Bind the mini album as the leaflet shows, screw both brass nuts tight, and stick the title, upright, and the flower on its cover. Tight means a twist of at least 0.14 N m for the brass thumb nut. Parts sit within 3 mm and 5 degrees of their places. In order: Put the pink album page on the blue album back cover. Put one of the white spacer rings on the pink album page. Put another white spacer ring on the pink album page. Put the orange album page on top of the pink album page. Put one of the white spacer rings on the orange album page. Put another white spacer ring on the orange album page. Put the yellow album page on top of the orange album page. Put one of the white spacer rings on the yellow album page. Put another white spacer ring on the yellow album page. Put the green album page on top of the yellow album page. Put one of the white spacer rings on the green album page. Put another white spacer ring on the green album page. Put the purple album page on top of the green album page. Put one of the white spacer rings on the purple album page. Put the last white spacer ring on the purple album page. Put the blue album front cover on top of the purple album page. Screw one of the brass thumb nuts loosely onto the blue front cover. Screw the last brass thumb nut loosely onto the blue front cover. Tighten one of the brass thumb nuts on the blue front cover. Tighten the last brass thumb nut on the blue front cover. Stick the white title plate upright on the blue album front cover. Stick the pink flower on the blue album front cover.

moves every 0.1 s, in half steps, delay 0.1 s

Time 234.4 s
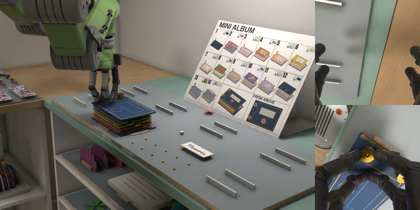C519 R462602559500600500535500594015t518485646i518516645m482505645r482495645e456550482 L447600633500600500433500574122t518569647i518431647m482431647r482569647e414545564

Rt500513494i500483493m500484491r500517491
Rt500505498i500494498m500494497r500506497
Rt500499500i500501500m500501500r500499500
R500500498t500499500i500501500m500501500
Rt500498500i500502500m500501500r500498500
Rt500498500i500502500m500502500r500498500
Rt500495500i500506500m500507500r500493500
Rt500492500i500508501m500514501r500485501
Rt500494500i500506501m500514501
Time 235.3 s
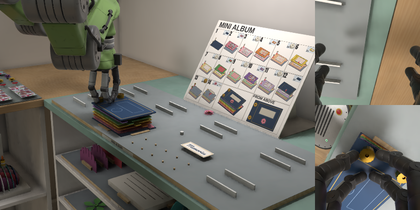C519 R462602559500600500535500594025t518480647i518521646m482511646r482490646e456550482 L447600633500600500433500574122t518569647i518431647m482431647r482569647e414545564

Rt500498500i500502501
Ri500499500r500495500
hold
hold
hold
R500480498t500498500i500502500m500503500r500497500 Lt500493500i500505500m500504500r500494500
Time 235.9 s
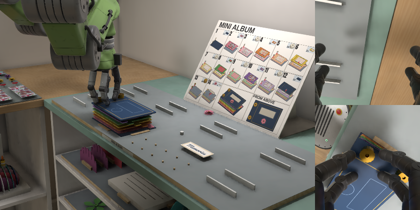C519 R462602559500600500535500594032t518476647i518524647m482523647r482477647e456550482 L447600633500600500433500574122t518569647i518431647m482431647r482569647e414545564

R502462496500498500500 Lt500488500i500510500m500510500r500489500
R506460492502484502500 Lt500488500i500511500m500511500r500488500
R512470486504466502500 L500496496500498500500t500492500i500510500m500510500r500488500
R512480486508446502500 L504484488500492500500t500496500i500510499m500510499r500488500
R510490486510434504500 L506474478500482500500t500497500i500511500m500510500r500488500
